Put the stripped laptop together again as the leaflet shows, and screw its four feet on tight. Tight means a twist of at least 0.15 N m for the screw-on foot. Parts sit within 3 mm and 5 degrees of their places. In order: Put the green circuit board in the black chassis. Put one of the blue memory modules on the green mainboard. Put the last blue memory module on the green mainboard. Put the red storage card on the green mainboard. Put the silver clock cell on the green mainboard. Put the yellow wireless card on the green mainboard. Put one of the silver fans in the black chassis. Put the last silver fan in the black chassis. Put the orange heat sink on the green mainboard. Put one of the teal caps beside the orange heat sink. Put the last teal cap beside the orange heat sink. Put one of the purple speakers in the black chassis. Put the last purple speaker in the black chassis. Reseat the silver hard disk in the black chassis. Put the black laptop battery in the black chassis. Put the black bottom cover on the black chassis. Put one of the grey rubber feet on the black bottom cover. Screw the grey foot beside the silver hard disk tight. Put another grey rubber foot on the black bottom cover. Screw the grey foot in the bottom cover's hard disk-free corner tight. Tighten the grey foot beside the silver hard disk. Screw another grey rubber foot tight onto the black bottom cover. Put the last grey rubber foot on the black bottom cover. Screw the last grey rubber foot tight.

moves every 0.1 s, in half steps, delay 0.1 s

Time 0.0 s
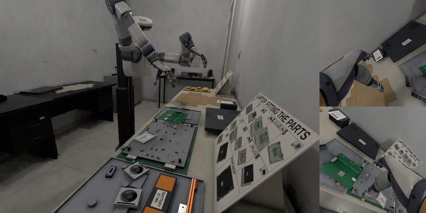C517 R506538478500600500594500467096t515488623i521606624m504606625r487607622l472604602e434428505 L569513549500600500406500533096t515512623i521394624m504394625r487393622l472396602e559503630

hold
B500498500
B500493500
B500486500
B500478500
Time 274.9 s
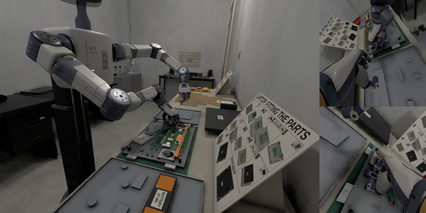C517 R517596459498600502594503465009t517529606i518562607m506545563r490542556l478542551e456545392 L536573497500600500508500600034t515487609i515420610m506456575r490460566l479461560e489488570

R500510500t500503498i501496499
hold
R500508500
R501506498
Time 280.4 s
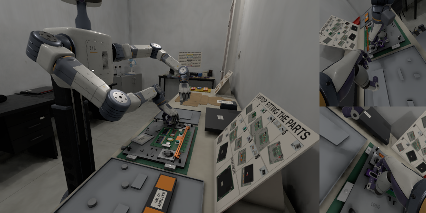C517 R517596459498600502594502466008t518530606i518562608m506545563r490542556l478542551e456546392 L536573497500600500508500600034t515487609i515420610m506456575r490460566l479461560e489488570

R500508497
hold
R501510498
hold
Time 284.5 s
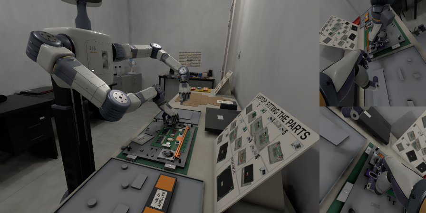C517 R517596459498600502594503465008t518530607i518562608m506545563r490542556l478542551e455546392 L536573497500600500508500600034t515487609i515420610m506456575r490460566l479461560e489488570

R501508498
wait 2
R503504497
hold
R504504495
R504502495
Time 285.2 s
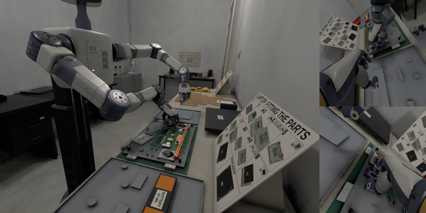C517 R517596459498600502594503465008t518530607i518562608m506545563r490542556l478542551e455546392 L536573497500600500508500600034t515487609i515420610m506456575r490460566l479461560e489488570

hold
R504500498
R503502497t499503497
R501504496
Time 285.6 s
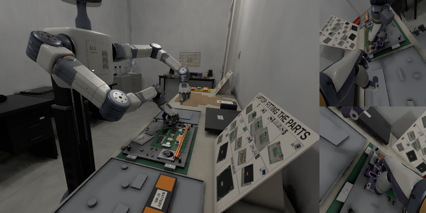C517 R517596459497600502594503465008t518530607i518562608m506545563r490542556l478542551e455546392 L536573497500600500508500600034t515487609i515420610m506456575r490460566l479461560e489488570

R501506496
hold
R500508497
R501508498
R503506497
R503504497
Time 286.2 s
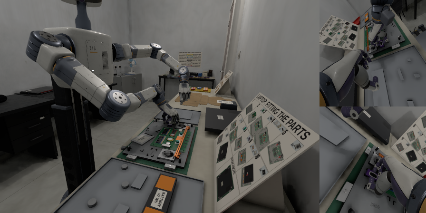C517 R517596458498600502594503465008t518530606i518562608m506545563r490542556l478542551e455546392 L536573497500600500508500600034t515487609i515420610m506456575r490460566l479461560e489488570

hold
R504502498
hold
R501504498
R500506497
hold
R501508498
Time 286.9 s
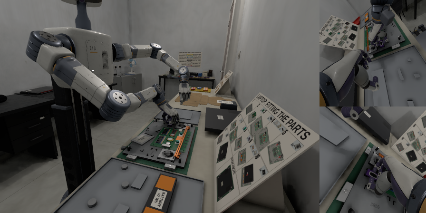C517 R517596459498600502594503465008t518530606i518562608m506545563r490542556l478542551e455546392 L536573497500600500508500600034t515487609i515420610m506456575r490460566l479461560e489488570

R501510498
R501508498
R503506497
hold
R504504498
R503502497
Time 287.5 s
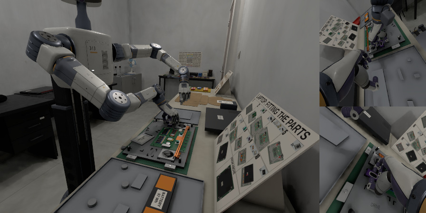C517 R517596459498600502594502465008t518530606i518562608m506545563r490542556l478542551e455546392 L536573497500600500508500600034t515487609i515420610m506456575r490460566l479461560e489488570

R501504498
R500506497
hold
R501508498
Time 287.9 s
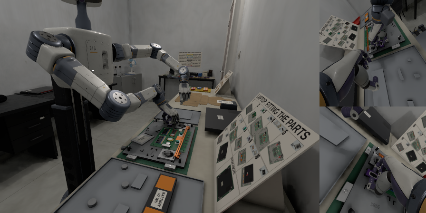C517 R517596459498600502594503465008t518530606i518562608m506545563r490542556l478542551e455547392 L536573497500600500508500600034t515487609i515420610m506456575r490460566l479461560e489488570

hold
R503506497
hold
R504504495
R504502495
R503502497
R501506498
hold
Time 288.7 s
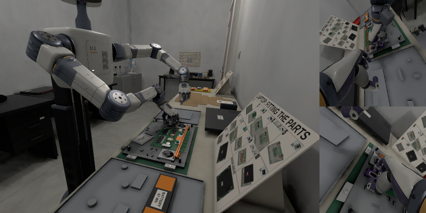C517 R517596459498600502594503465008t518530606i518562608m506545563r490542556l478542551e455547392 L536573497500600500508500600034t515487609i515420610m506456575r490460566l479461560e489488570

R500508497
hold
R501508498
R503506497
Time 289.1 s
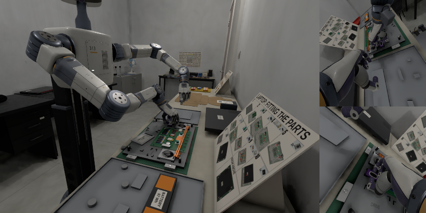C517 R517596459498600502594502465008t518530606i518562608m506545563r490542556l478542551e455547392 L536573497500600500508500600034t515487609i515420610m506456575r490460566l479461560e489488570

hold
R502504494
R501502496
R504504498
R503506500
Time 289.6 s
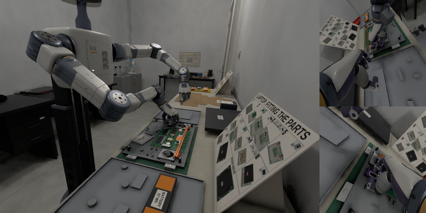C517 R517596459498600502594503465008t518530606i518562608m506545563r490542556l478542551e455547392 L536573497500600500508500600034t515487609i515420610m506456575r490460566l479461560e489488570

hold
hold
R501504498498502499500
R501502498497502495500
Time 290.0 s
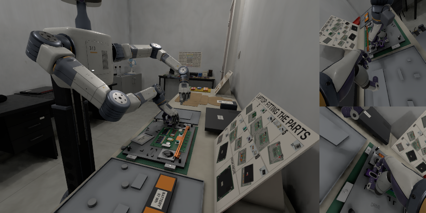C517 R517596459499600501594502465008t518530606i518562608m506545563r490542556l478542551e455547392 L536573497500600500508500600034t515487609i515420610m506456575r490460566l479461560e489488570

R501502498495500490500
R501502498495500490500
hold
hold
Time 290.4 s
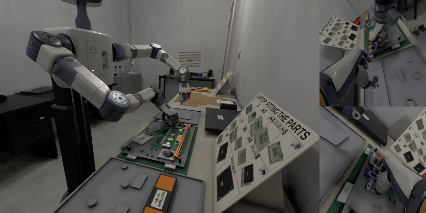C517 R517596459504600498593496465008t518531606i518563609m506545563r490542556l478542551e455547393 L536573497500600500508500600034t515487609i515420610m506456575r490460566l479461560e489488570

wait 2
R503504497
R503506497
R503508497
hold
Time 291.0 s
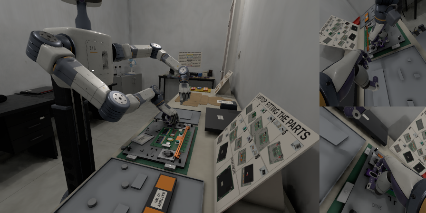C517 R517596459504600499593496465008t518531606i518563609m506545563r490542556l478542551e455547393 L536573497500600500508500600034t515487609i515420610m506456575r490460566l479461560e489488570

R501500498
hold
hold
hold
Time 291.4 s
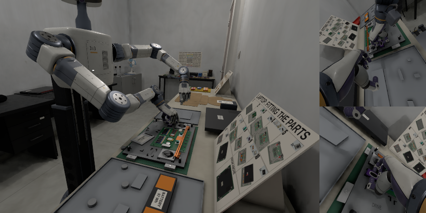C517 R517596458504600498593496465008t518531606i518563609m506545563r490542556l478542551e455547393 L536573497500600500508500600034t515487609i515420610m506456575r490460566l479461560e489488570

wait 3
R501500498t499501499i500496498
R501498498i500498500
Rt500499500i500501500
Rt500497500i500503500
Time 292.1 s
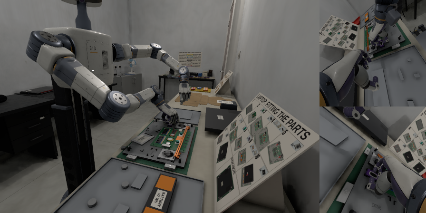C517 R517596458504600498593496465009t517530606i518564609m506545563r490542556l478542551e455547393 L536573497500600500508500600034t515487609i515420610m506456575r490460566l479461560e489488570

R500500500t500495501i500505499
hold
Rt500498500m500499504r500500503l501498502
Rm500500506r500499504l501497503
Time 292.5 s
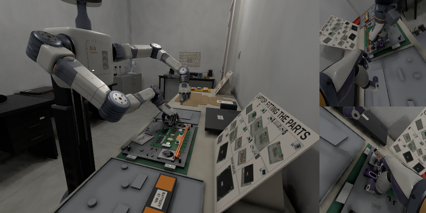C517 R517596458504600498593496464016t518525607i518568608m506545564r490542557l478541552e455547393 L536573497500600500508500600034t515487609i515420610m506456575r490460566l479461560e489488570

Ri499500500m500500506r500497504l500498505
R500494500m500500506r500499505
R499490502m500499505r500499505l500500503
R499486502m500499504r500501503
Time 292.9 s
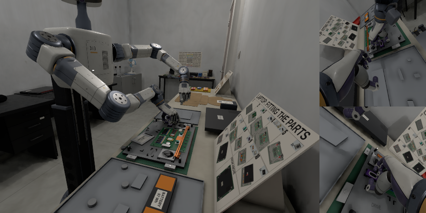C517 R517595458504600498593496464016t518525606i517568608m506544572r490540563l478539557e455547392 L536573497500600500508500600034t515487609i515420610m506456575r490460566l479461560e489488570

R499486502r500500502l501500502
R500488500r500500502
Rl500500502
hold
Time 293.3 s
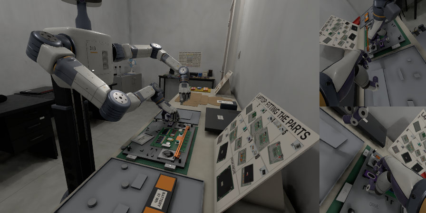C517 R517592459504600498593496464015t518525606i517568608m506543574r490540566l479539559e455546392 L536573497500600500508500600034t515487609i515420610m506456575r490460566l479461560e489488570

hold
R500500500500498500500t500505500i501495500
R500500497500496503500
Ri501495499
R501500498502500501500t500502500i501495500
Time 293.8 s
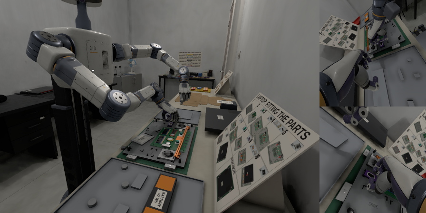C517 R517593458503600499594497466009t518530606i518564608m506543574r490540566l478539560e455546392 L536573497500600500508500600034t515487609i515420610m506456575r490460566l479461560e489488570

Ri500495500
Rt500502500i500495500
Rt500503500i500496500
Rt500504500
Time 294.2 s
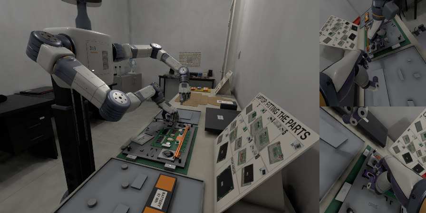C517 R517592458503600499594497466003t518532606i518558608m506543574r490540566l478539560e455546392 L536573497500600500508500600034t515487609i515420610m506456575r490460566l479461560e489488570

Rt500504500
Rt500503500
Rt500501500
Rt500500499i501497499m500500499r500500499l500500499
R501502498t500502500i500499500m500500501r499500500l501500500
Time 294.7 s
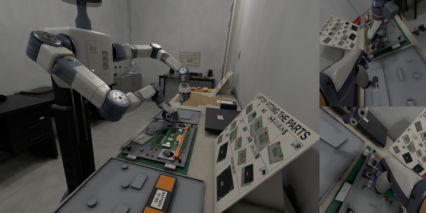C517 R517592458503600499594497466000t518536606i519556608m506543574r490540566l478539559e455546392 L536573497500600500508500600034t515487609i515420610m506456575r490460566l479461560e489488570

R501504498t500501499i500498499m500501500r500500499
R501506498t500501500i500501500m500500501r500500501
hold
R500504500i500501500
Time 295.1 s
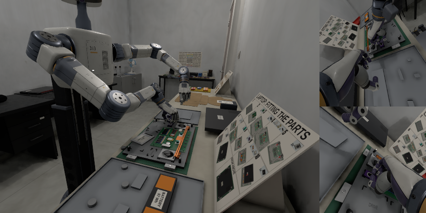C517 R517593458503600499594497466000t518537606i519556608m506543574r490540566l479539559e455547392 L536573497500600500508500600034t515487609i515420610m506456575r490460566l479461560e489488570

hold
R500504500r500500499
hold
R500504500
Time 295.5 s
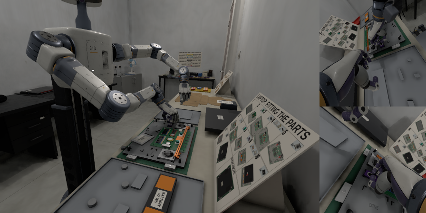C517 R517594458503600499594497466000t518537606i519556608m506543574r490540566l479539560e455547392 L536573497500600500508500600034t515487609i515420610m506456575r490460566l479461560e489488570

R502504501
R502504501
R500504500
R499504502
R500506500
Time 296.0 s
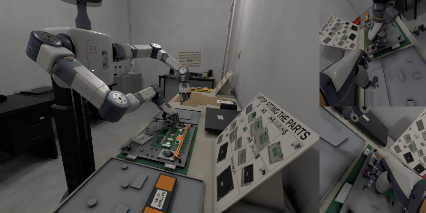C517 R517595458503600499594497466000t518538606i519556607m506543574r490540566l479539560e455547392 L536573497500600500508500600034t515487609i515420610m506456575r490460566l479461560e489488570

R500506500t500502499i500498499m500500499r500500499l500500499
Rt500504498i500496498m500500497r500500497l500500497
hold
Ri500498500m500500497r500500497l501500497
Rt500501500m500500497r500500497l501501497
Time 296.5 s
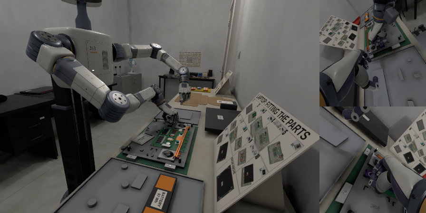C517 R517595458503600499594497466000t518541604i519553605m506543572r490540563l479539557e455547392 L536573497500600500508500600034t515487609i515420610m506456575r490460566l479461560e489488570

Rt500500501i500500501m500500497r500500497
R500506500t500497502i499503502m500499503r500500502l500500502
Ri499504503
R500500500t500497502i499505503r500499503l500499503
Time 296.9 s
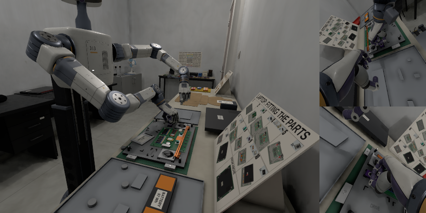C517 R517595458503600499594497466000t517540605i519554606m506543571r491540562l479539556e455547392 L536573497500600500508500600034t515487609i515420610m506456575r490460566l479461560e489488570

Rt500497502m500501502r500500502
Ri499504503r500500502l500500502
hold
Rt500498501
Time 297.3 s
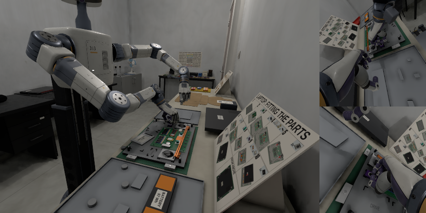C517 R517595458503600499594497466000t517537606i519557608m506543574r491540566l479539559e455547392 L536573497500600500508500600034t515487609i515420610m506456575r490460566l479461560e489488570

Rl500500501
R501506498t500499501
R501508498
hold
R500510500t500500501i499502502
R498512499
R500512497i499501502
R500514497
Ri500501501
R501502498500500500500
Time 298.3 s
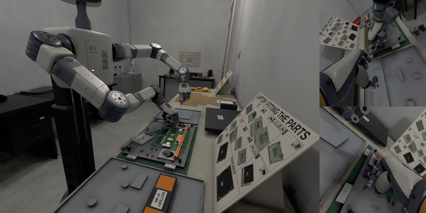C517 R517595458504600500594496466000t517537606i518557608m506543574r491540566l479539560e455547392 L536573497500600500508500600034t515487609i515420610m506456575r490460566l479461560e489488570

Ri500501501
R501502498t500500501
Ri499500501
hold
hold
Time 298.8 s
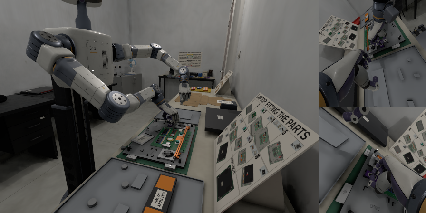C517 R518594458504600500594496466000t517538607i518557609m506543574r491540566l479539560e454547392 L536573497500600500508500600034t515487609i515420610m506456575r490460566l479461560e489488570

R497478495499500502500t500496500i499503500
R493456486t500494500i499506500e512476479
R483448470499496502500t500494500i499506499
R471456447500492503500t500496499
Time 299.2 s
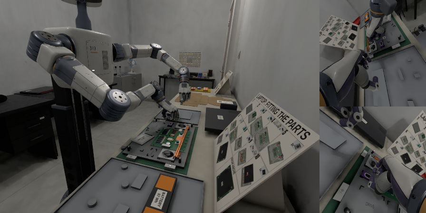C517 R516587455503600499594497467005t517532607i518562609m506543574r491540566l479539560e456544388 L536573497500600500508500600034t515487609i515420610m506456575r490460566l479461560e489488570

R462474424499486504500i500501499e477486410
R460488408499482504500i500501500
R456498403499482504500t500499500
R454502403499482504500t500499500i500501500e442484396
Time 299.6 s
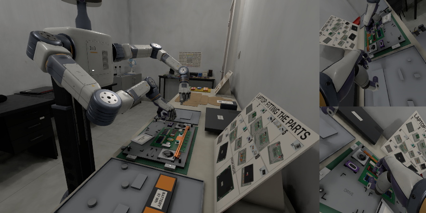C517 R507584437501600499598499478008t517531606i518564608m506543574r491540566l479539560e448542367 L536573497500600500508500600034t515487609i515420610m506456575r490460566l479461560e489488570

R454502409498482506500t500499500
R456500410498482506500t500498500i500501500
R457500411499482504500t500499500
R457500408500482506500t500499500i500501500e422460416
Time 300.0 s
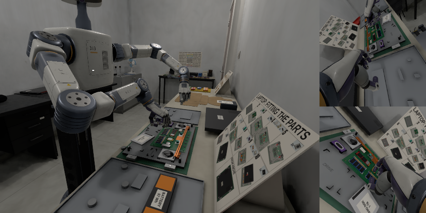C517 R498584418498600497600502491010t517529606i518565608m506543574r491540566l479539560e434537347 L536573497500600500508500600034t515487609i515420610m506456575r490460566l479461560e489488570

R455498407500482506500t500499500
R454498406498482506500i500501499
R451500406498480506500t500499500i500501500
R452502405499480504500t500499500
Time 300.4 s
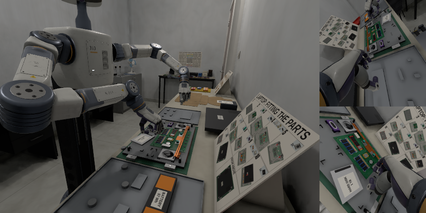C517 R488583398495600496600506505011t517528606i518566607m506543574r491540566l479539560e416527332 L536573497500600500508500600034t515487609i515420610m506456575r490460566l479461560e489488570

R452500405499482504500
R452496405499482504500t500498500i500501500e406438462
R451494403499482504500
R450494405499482504500i499502500
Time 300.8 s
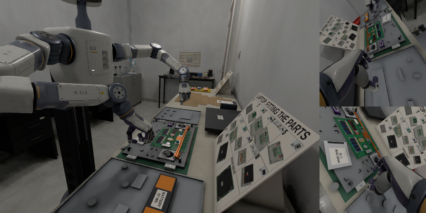C517 R478583377493600494598508519014t518526606i518567608m506543574r491540566l479539560e395515323 L536573497500600500508500600034t515487609i515420610m506456575r490460566l479461560e489488570

R451496406499482504500
R454498409499482504500t500499500
R457498408499482504500
R457498408499482504500t499499500i500501499
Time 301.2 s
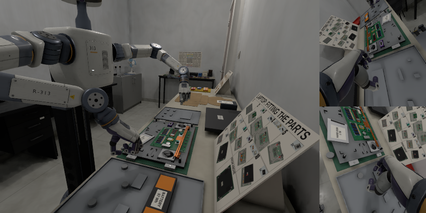C517 R468582358491599492594511531015t518525606i517568608m506543574r491540566l479539560e378505322 L536573497500600500508500600034t515487609i515420610m506456575r490460566l479461560e489488570

R455498404498482506500i500501500
R455498402498480506500t500499500i500501500
R455498399499480504500t500499500
R456500400499482504500t500498500i500501500
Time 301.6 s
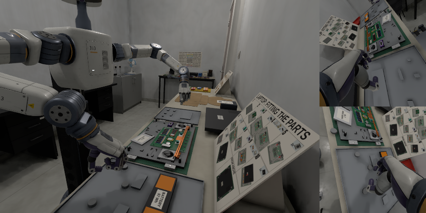C517 R459582337489599489589515544017t517525606i517569608m506543574r491540566l479539560e368500323 L536573497500600500508500600034t515487609i515420610m506456575r490460566l479461560e489488570

R456502400499482504500
R457504406498480506500i500501500
R456510410498480506500
R456518418499482504500
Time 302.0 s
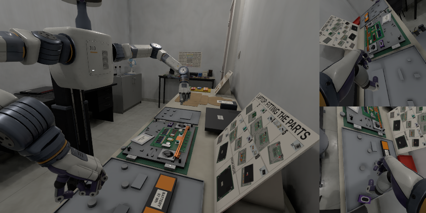C517 R449582316487598487582518555019t517523606i517571608m506543574r491540566l479539560e365498324 L536573497500600500508500600034t515487609i515420610m506456575r490460566l479461560e489488570

R462532431499484504500
R469542447499486504500
R479540463497490503500
R484530473499494502500
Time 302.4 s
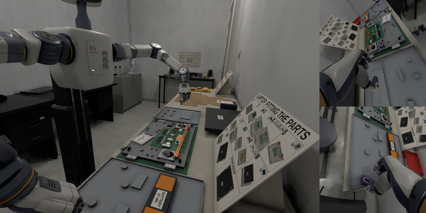C517 R442590304486598485575520563019t517523606i517571608m506543574r491540566l479539560e367500323 L536573497500600500508500600034t515487609i515420610m506456575r490460566l479461560e489488570

R492516488
R495504496
R500500500
hold
hold
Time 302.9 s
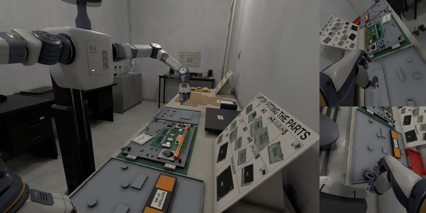C517 R441592303486598485575521563019t517523606i517571608m506543574r491540566l479539560e368501323 L536573497500600500508500600034t515487609i515420610m506456575r490460566l479461560e489488570

hold
R501504498501496496500t500501500
R503510500502494494500
R501514498
R500512500501498498500
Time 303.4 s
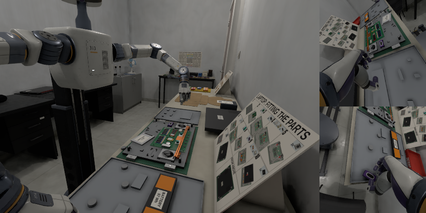C517 R442593303489598485573518565018t517524606i517571608m506543574r491540566l479539560e369502323 L536573497500600500508500600034t515487609i515420610m506456575r490460566l479461560e489488570

R500508500
hold
hold
hold
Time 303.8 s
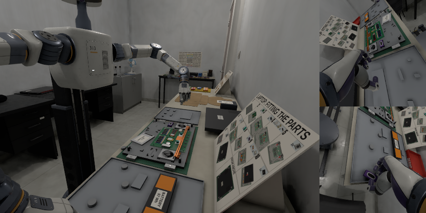C517 R442595302489598486573518566018t517524606i517571608m506543574r491540566l479539560e369502323 L536573497500600500508500600034t515487609i515420610m506456575r490460566l479461560e489488570

R498502499
R498504499
R498508499
R498508499
R498506499
